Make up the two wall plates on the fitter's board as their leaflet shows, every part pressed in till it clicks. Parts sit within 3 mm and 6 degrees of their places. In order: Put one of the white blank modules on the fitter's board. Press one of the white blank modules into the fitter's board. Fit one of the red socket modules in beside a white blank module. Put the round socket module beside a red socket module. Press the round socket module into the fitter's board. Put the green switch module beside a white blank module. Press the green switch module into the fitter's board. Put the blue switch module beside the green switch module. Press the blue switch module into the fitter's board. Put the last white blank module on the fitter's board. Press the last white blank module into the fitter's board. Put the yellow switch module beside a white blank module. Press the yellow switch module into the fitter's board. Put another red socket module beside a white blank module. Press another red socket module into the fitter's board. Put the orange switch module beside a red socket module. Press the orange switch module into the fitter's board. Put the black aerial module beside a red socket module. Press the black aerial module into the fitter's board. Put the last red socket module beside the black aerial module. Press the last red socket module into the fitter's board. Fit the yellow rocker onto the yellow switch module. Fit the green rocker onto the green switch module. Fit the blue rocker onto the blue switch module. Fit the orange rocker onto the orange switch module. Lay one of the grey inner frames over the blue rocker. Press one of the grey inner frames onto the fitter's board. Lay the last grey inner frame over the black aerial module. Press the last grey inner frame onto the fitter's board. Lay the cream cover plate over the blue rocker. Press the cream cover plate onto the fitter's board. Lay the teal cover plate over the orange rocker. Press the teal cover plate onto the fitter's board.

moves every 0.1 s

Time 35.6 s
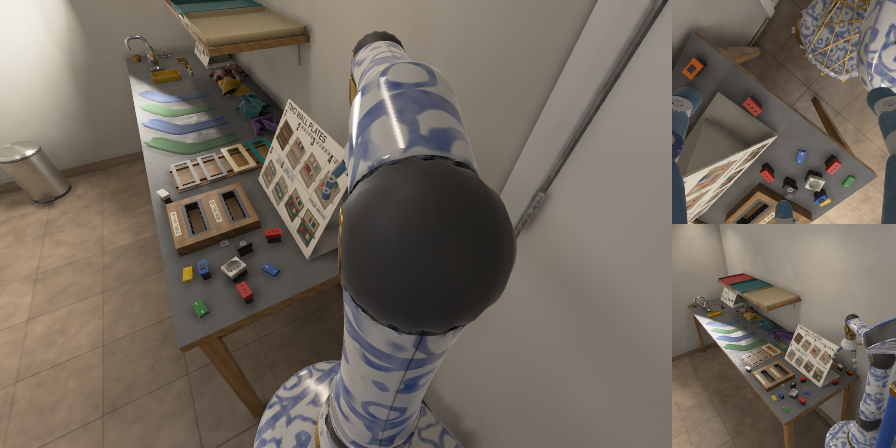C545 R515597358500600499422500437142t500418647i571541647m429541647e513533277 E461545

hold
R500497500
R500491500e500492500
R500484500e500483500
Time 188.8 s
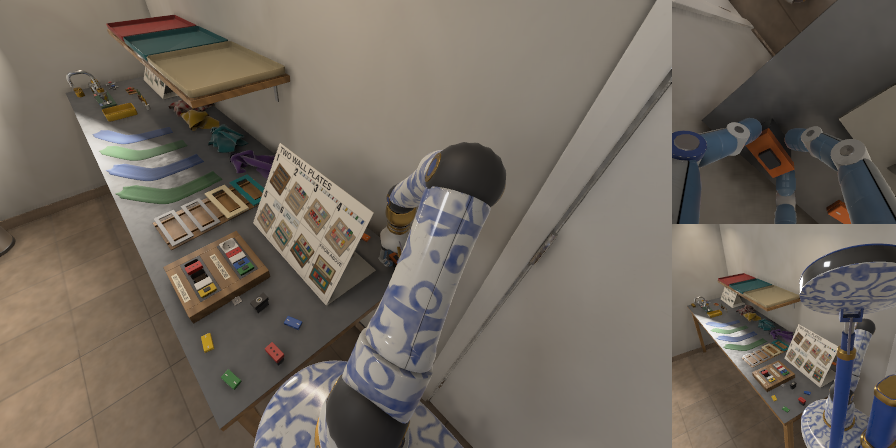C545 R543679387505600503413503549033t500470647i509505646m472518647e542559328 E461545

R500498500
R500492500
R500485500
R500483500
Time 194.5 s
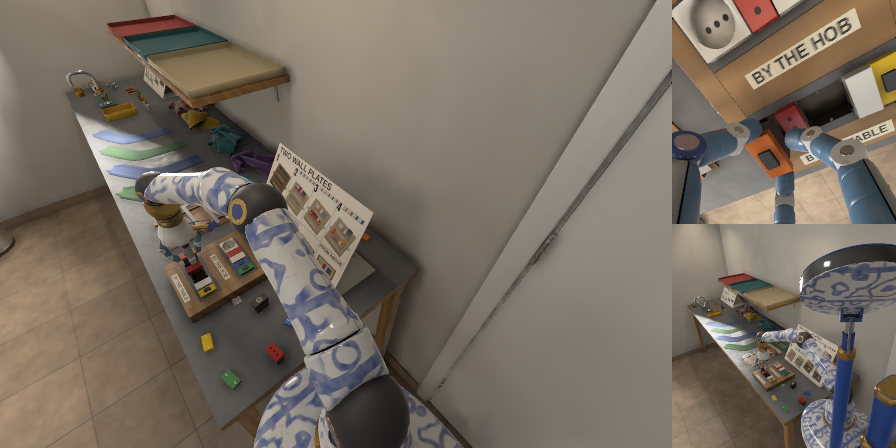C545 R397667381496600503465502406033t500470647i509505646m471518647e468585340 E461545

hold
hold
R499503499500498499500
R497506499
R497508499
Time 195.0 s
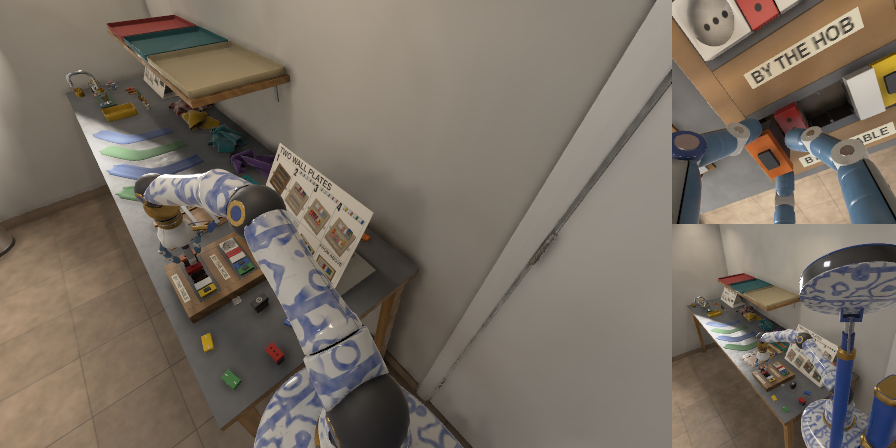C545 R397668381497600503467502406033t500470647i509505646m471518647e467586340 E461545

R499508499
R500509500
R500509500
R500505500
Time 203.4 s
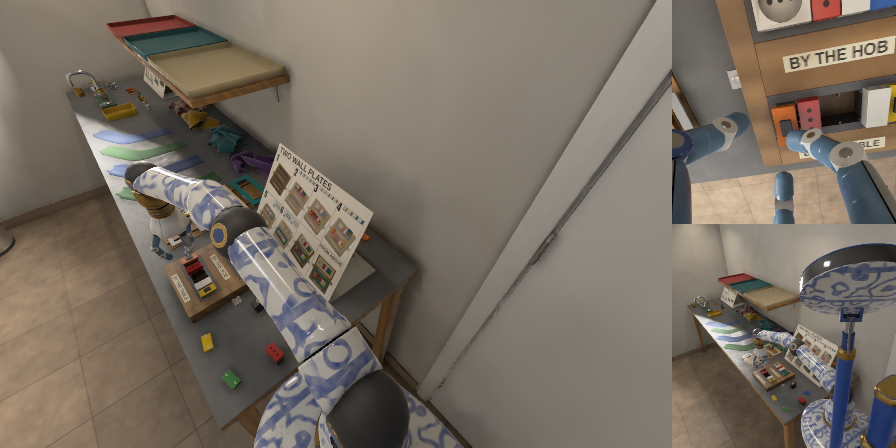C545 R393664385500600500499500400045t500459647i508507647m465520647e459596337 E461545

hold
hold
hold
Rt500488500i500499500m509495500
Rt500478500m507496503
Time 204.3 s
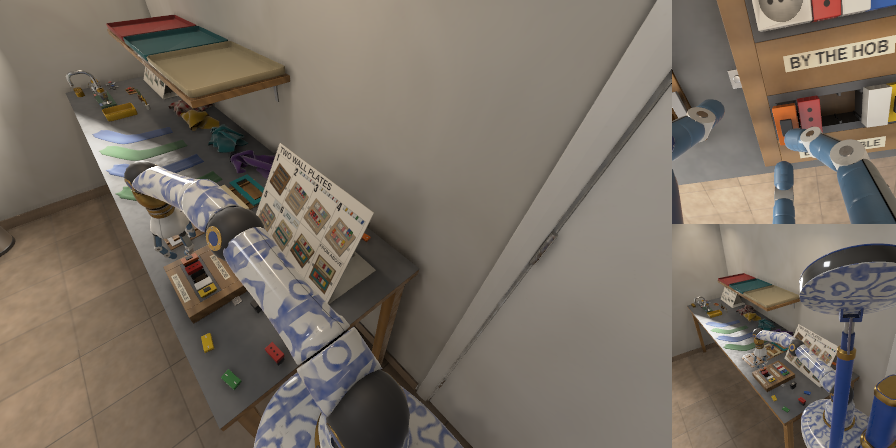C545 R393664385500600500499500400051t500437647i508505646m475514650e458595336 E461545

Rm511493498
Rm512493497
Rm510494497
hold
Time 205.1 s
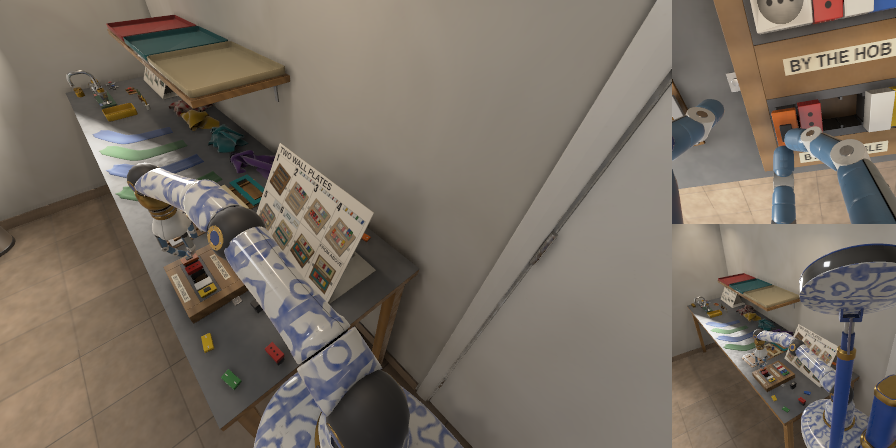C545 R394666385500600500499500400039t500437647i509505646m491505647e458595337 E461545

R501507500
R500504499
R500503497
R500504498
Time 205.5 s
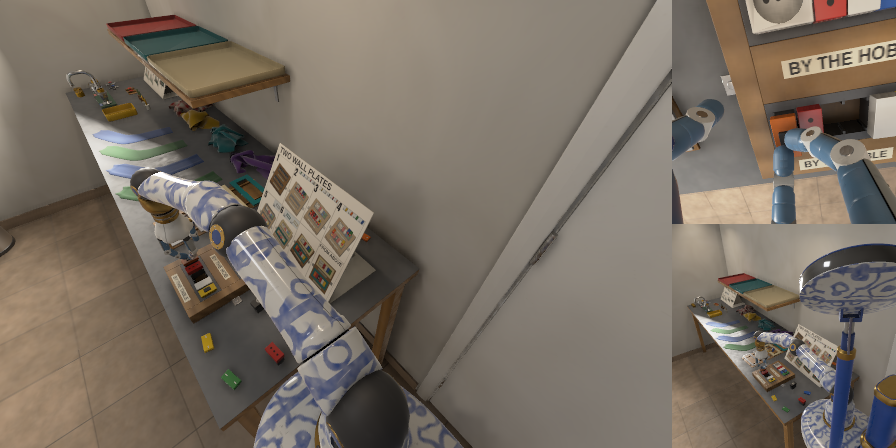C545 R394669385500600500499500400038t500437647i509505646m492504646e459595337 E461545

R500505500m499501501
Rm499502501
Ri499501501m498503502
hold
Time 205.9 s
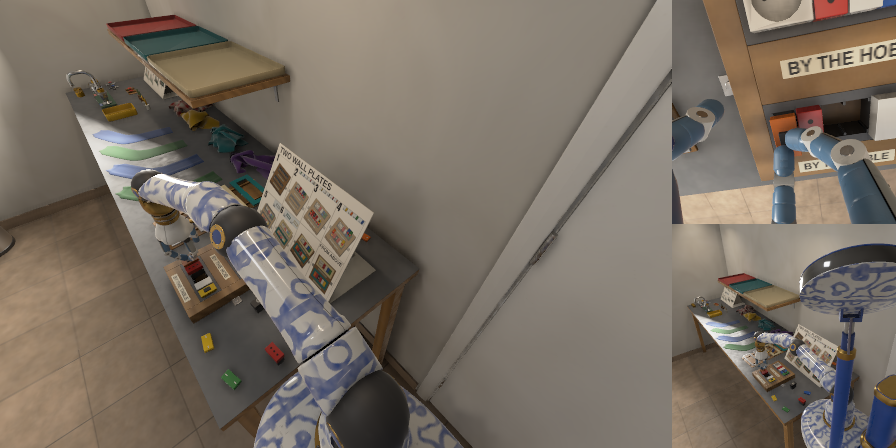C545 R394670385500600500499500400039t500437647i509505647m492505646e459595337 E461545

Rm497503503
Ri499500500m497502502
Ri500499499m498500501
R500502500m500499499
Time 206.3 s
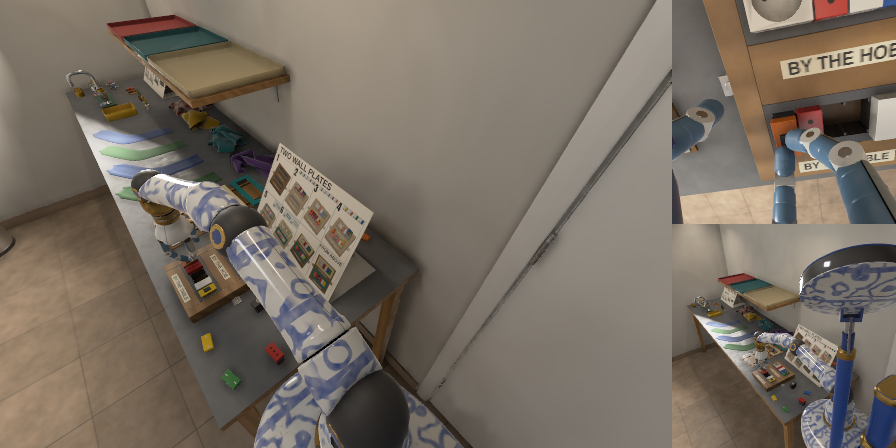C545 R394670385500600500499500400040t500437647i508505647m490506648e459595337 E461545

R500504500m501497498
R500506500m502497497
R500507500m503497497
R500508500i500501500
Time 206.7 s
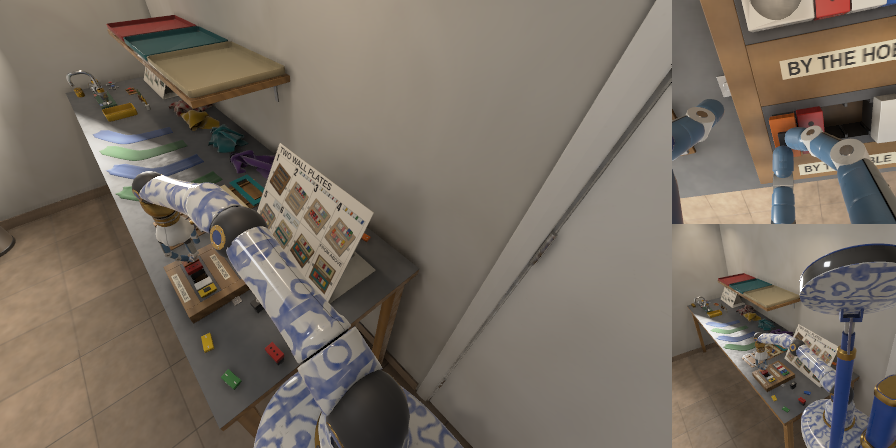C545 R394671385500600500499500400038t500437647i510505647m492503645e458596337 E461545

R500509500i498501500m501500501
R500509500i497501500m501501503
R499511501i496501500m501502503
R499511501i494501499m499504504
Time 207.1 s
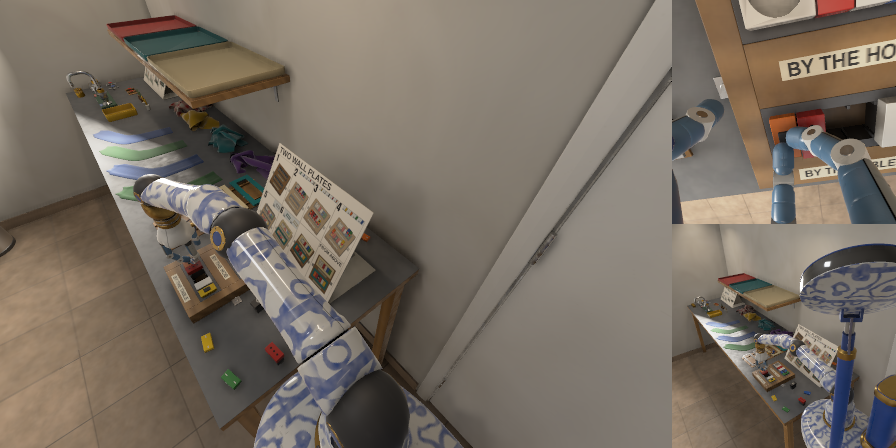C545 R394673385500600500499500400037t500437647i510505647m495502644e458597337 E461545

R500509500i493501498m495506505
Rm491509506
Ri495501498m488511506
R499509500501500500500m486512507
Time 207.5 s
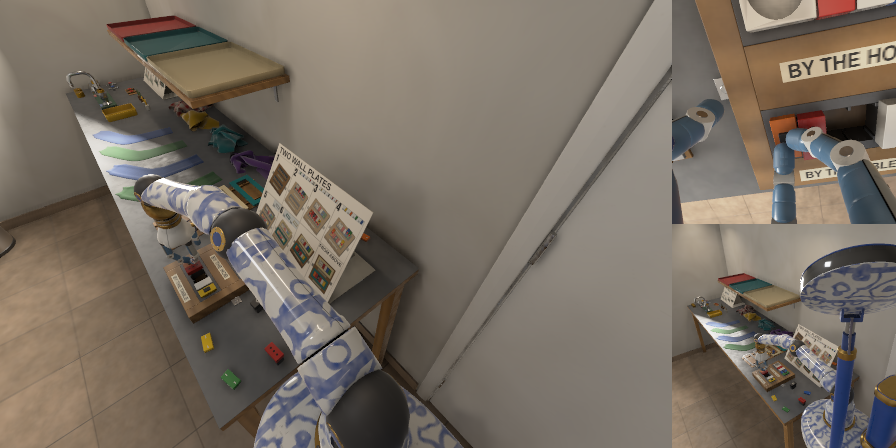C545 R394673385500600500499500400037t500437647i509506647m494503645e458597338 E461545

Rm485512506
R499509499500500500500m484512507
Rm484511507
Ri496500499m484510506
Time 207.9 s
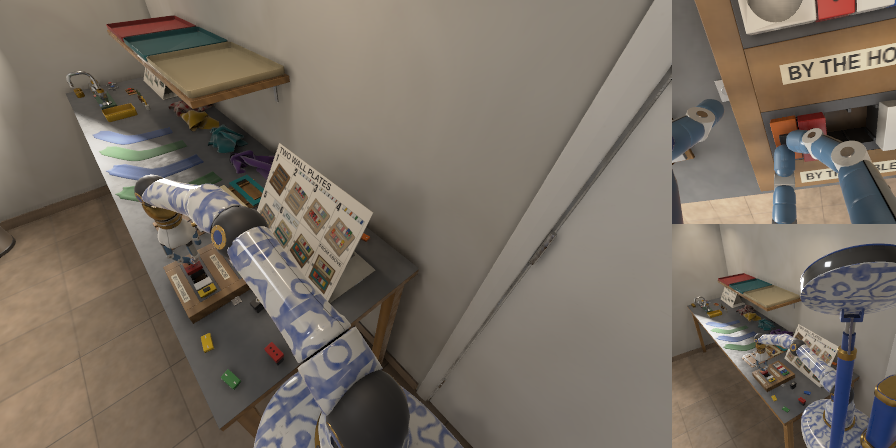C545 R394673385500600501499501400038t500437647i508507647m493504645e458596338 E461545

R498506499
R499496498i496500499
R500487497500502500500i496500499m487508506
R504486497500509500500i497500499m495502503
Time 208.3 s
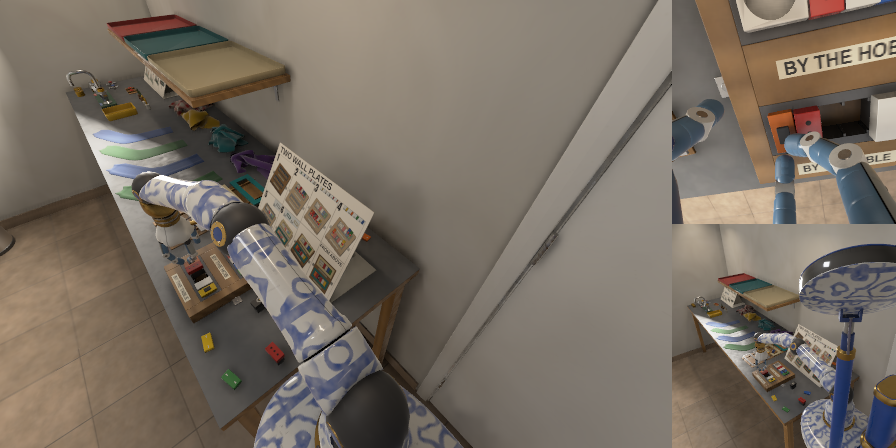C545 R395670384500600501496501400047t500437647i504507646m480513651e460593337 E461545

R507490498500515500500m508495498
R509494497500518500500m511493496
R510495496499518500500
R510495495499518500500
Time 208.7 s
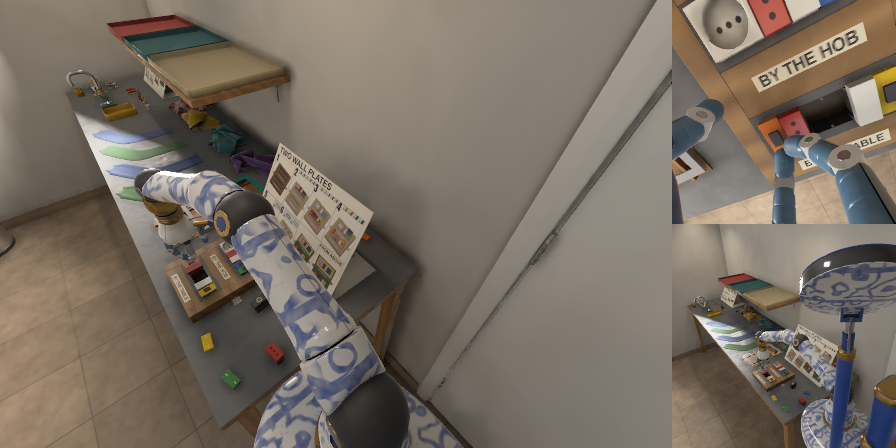C545 R398667382500600500469500405039t500437647i503507645m489507648e463587337 E461545

R510496496500518500500m503498499
R510496496500519500500
R510496496499519499500
R509497495499518500500m502499499
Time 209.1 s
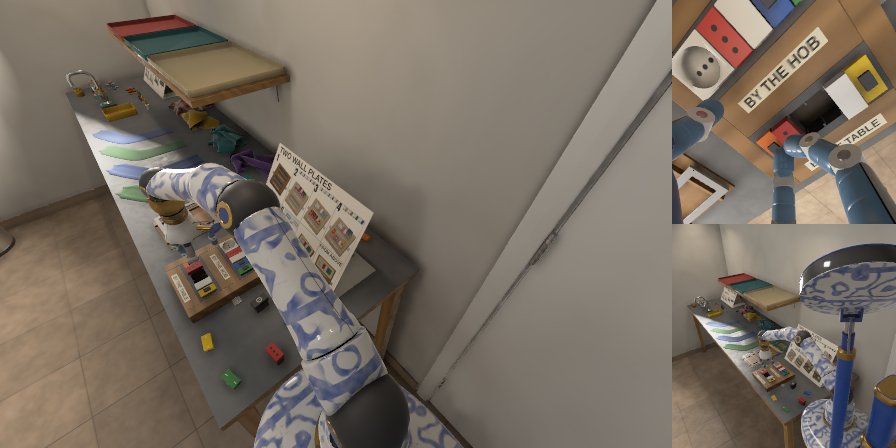C545 R403666381500600500443500418038t500437647i503507646m490506648e466580336 E461545

R510497495500518500500
R511496496500518500500
R510497495500518500500
R510498496500518499500
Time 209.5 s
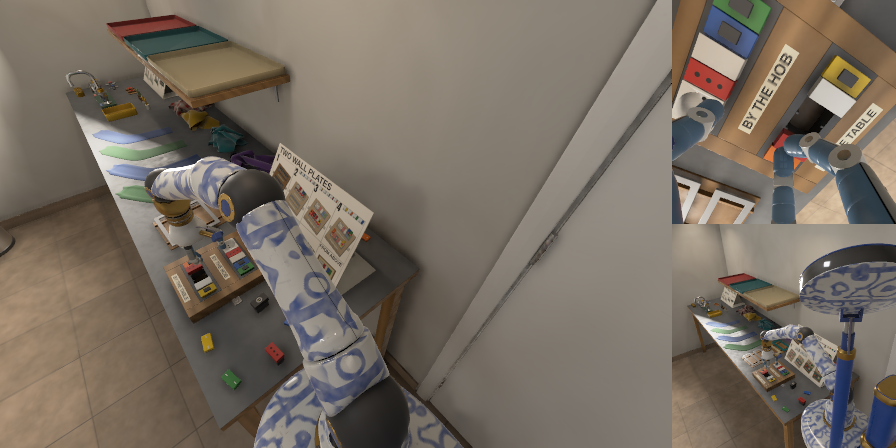C545 R407664379500600501423501437038t500437647i504507646m490505648e469574334 E461545

R510498496499518499500
R510499496499518500500
R510498496500518500500
R510498495500518500500
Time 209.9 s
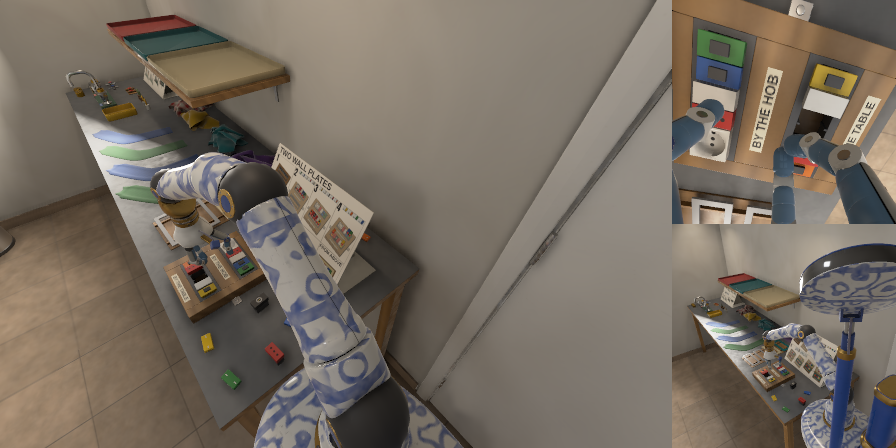C545 R412664377500600500408501461038t500437647i504507646m490505648e471570331 E461545

R509499495500518500500
R510499496500518500500
R510499496499518500500
R510499495499519500500
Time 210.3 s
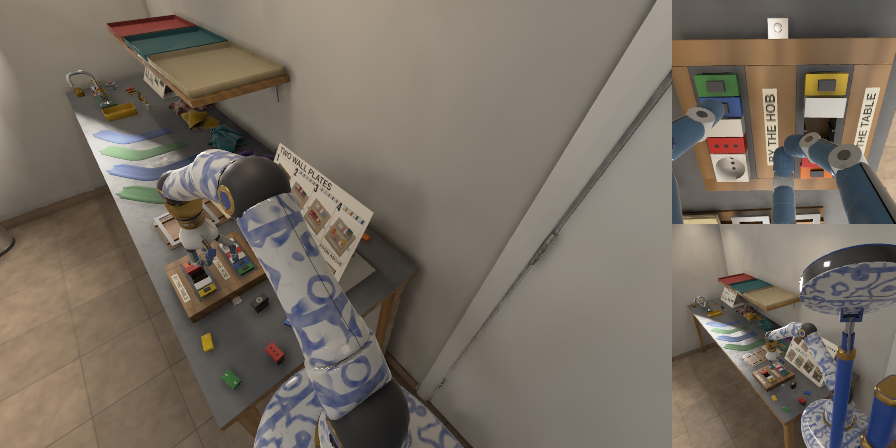C545 R416663375500600500401500488038t500437647i504507646m490505648e473565329 E461545

R510499496500519500500
R509499496500518500500
R510499495500518499500
R510500495500518499500
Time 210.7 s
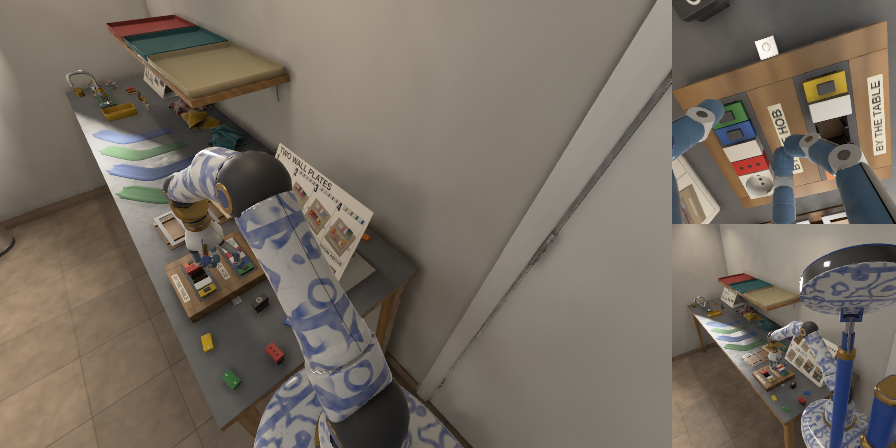C545 R420663373501600500401501517038t500437647i504507646m490505648e474562326 E461545

R510500496500518500500
R510500496499518500500
R510500496499518500500
R510500495500518500500
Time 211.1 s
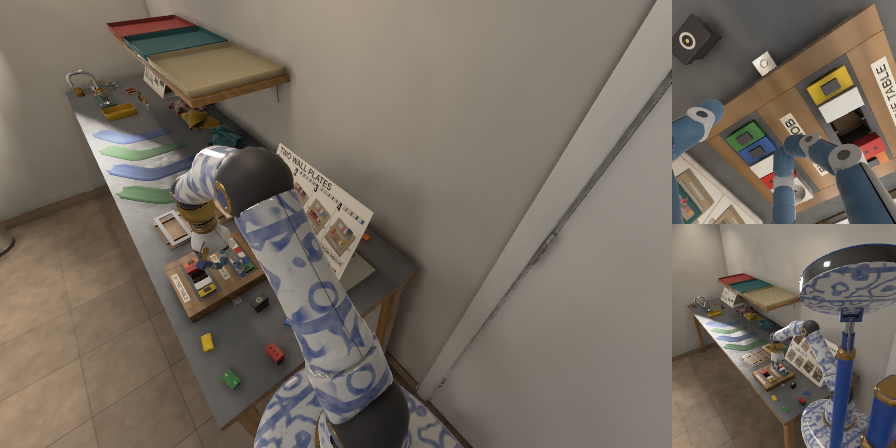C545 R425663371500600500410501543038t500437647i504507646m490505648e475559323 E461545

R510500496500518500500
R510501496500518500500
R510502496500518500500
R510501495500518500500
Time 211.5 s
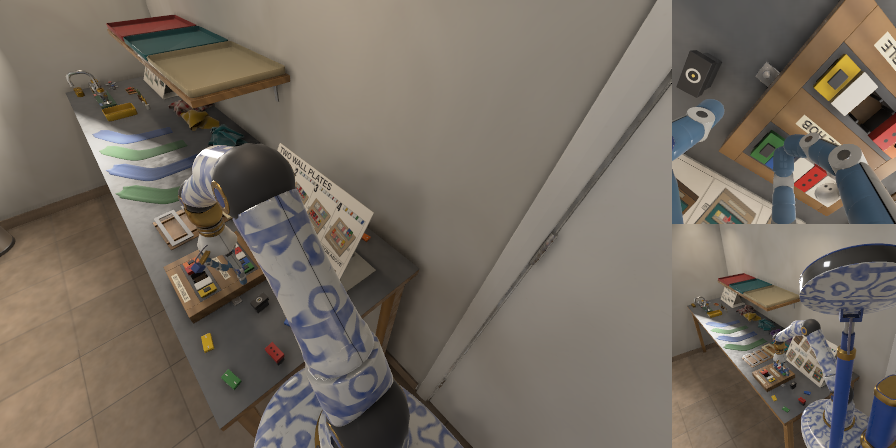C545 R429664369500600500426500567038t500437647i504507646m490505648e476556320 E461545

R510501495499518500500
R510501496499518500500
R510502496500519500500
R510502495500518500500
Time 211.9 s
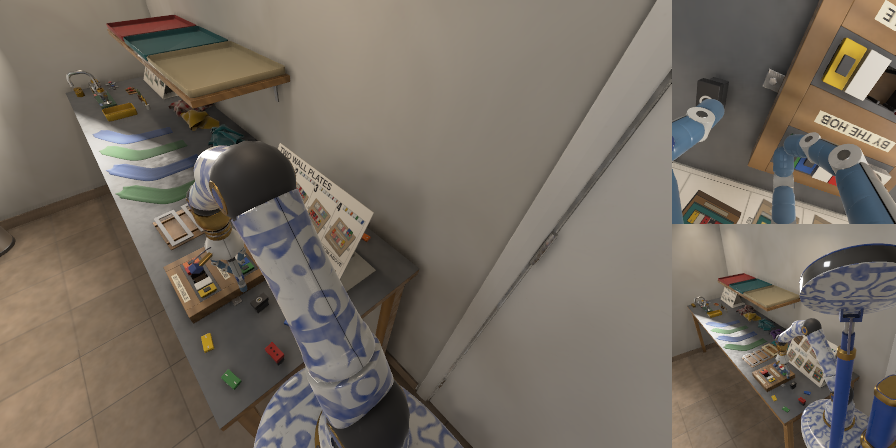C545 R434665367500600500447500585038t500437647i504507646m490505648e477554318 E461545

R510502496500518500500
R509502496500518500500
R510503495500519499500
R510502496500518499500
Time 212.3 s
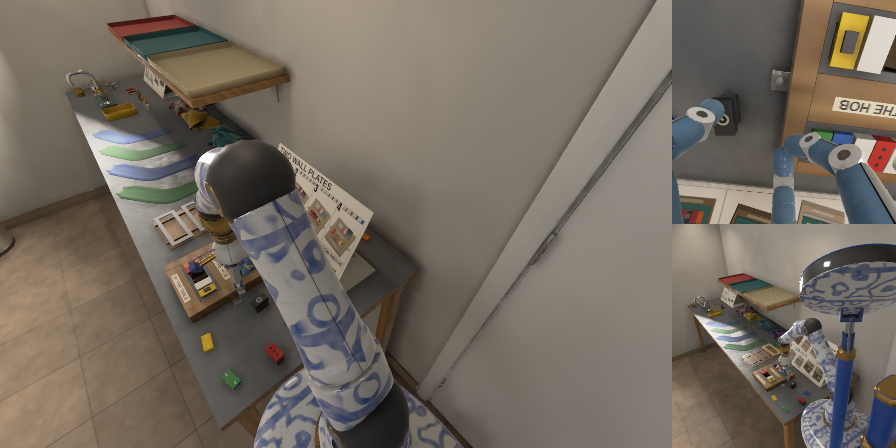C545 R438666365501600500473500596038t500437647i504507646m490505648e477552315 E461545

R510502496500518500500
R510503496500518500500
R510503496500518500500
R510503496500518500500
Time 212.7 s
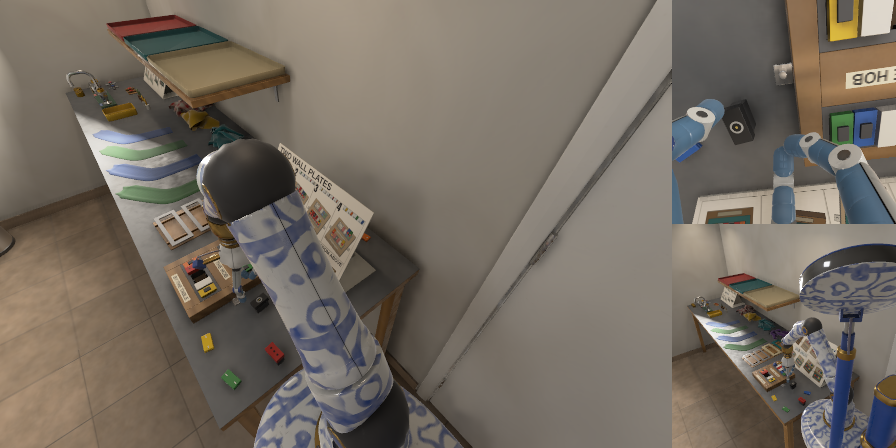C545 R443667363500600500501500600038t500437647i504507646m490505648e477550313 E461545

R510503495499519500500
R510503495500519500500
R510503496500518500500
R510503495500518500500
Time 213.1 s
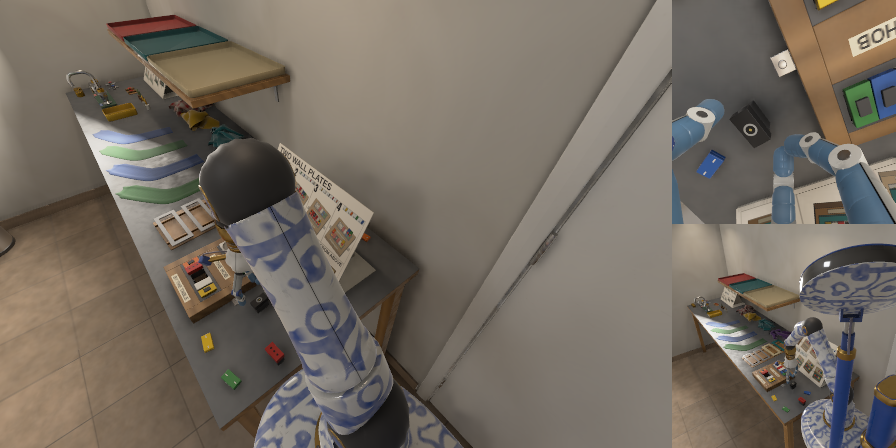C545 R447668361500600500529500596038t500437647i504507646m490505648e478549311 E461545

R510503496500518500500
R510503496500518500500
R510504496500518500500
R509503496500517500500
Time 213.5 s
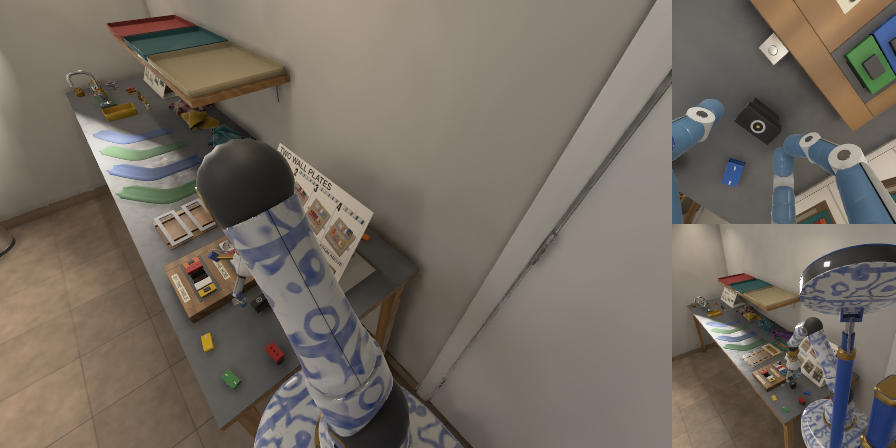C545 R451670360500600500554500584038t500437647i504507646m490505648e478548310 E461545

R509503496500516500500
R507502497500512500500
R505501498500509500500
R502501499
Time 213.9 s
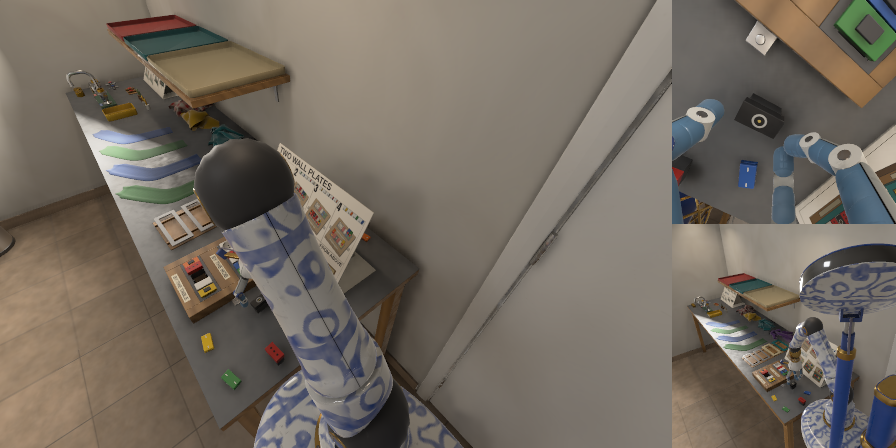C545 R454671358500600500568500573038t500437647i504507646m490505648e478548308 E461545

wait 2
Ri500499500m500500499
Ri503499501m502500499
Ri504498501
Ri504499501
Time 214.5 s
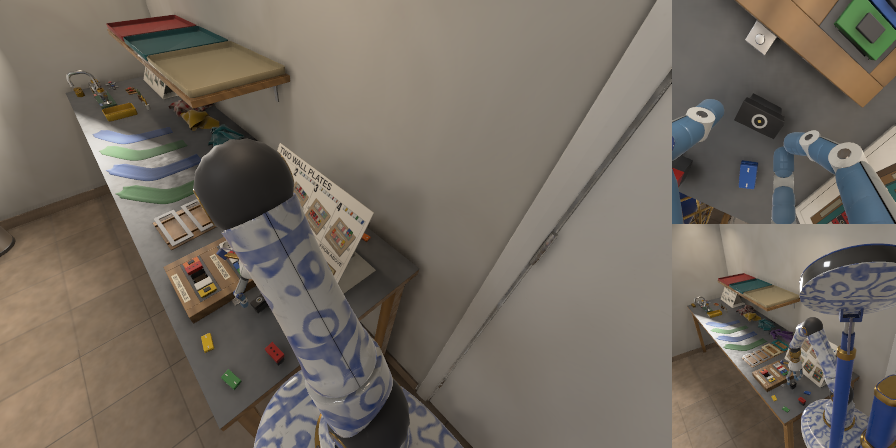C545 R454671358500600500568500573038t500437647i506506646m491505647e478548308 E461545

hold
hold
hold
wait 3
R502507500t500498500
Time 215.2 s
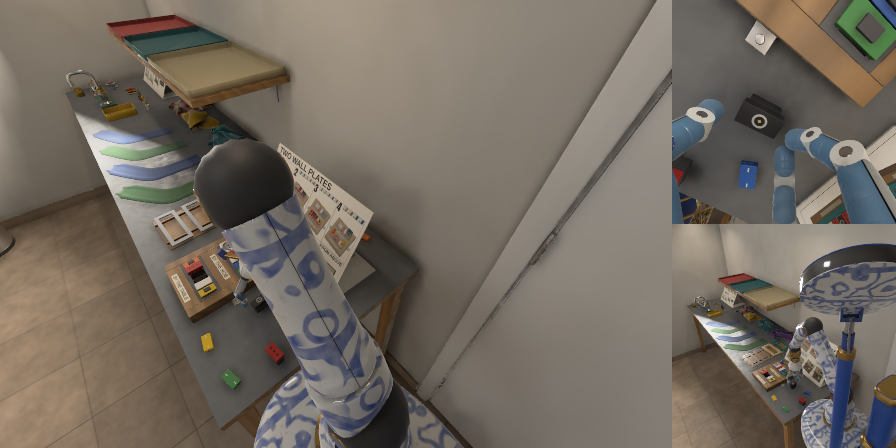C545 R454671358500600500568500573039t500437647i508505647m492505647e478548309 E461545

R503513500
R502514500
R501511499
R499509498
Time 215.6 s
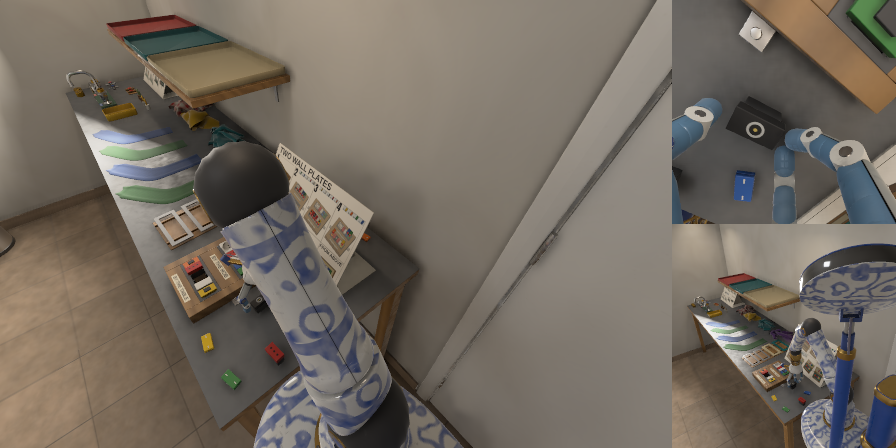C545 R455677358500600500568500573040t500435647i508505647m492505647e476550311 E461545

R498507498
hold
hold
hold
Rt500512501
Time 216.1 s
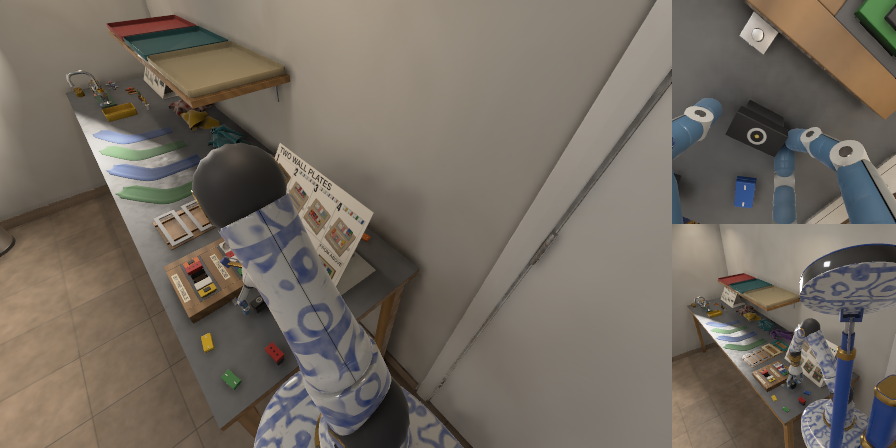C545 R454678358500600500568500573040t500435647i508505647m492505647e475551312 E461545

R500500500
Rt500512501
Rt500512500
Rt500512499
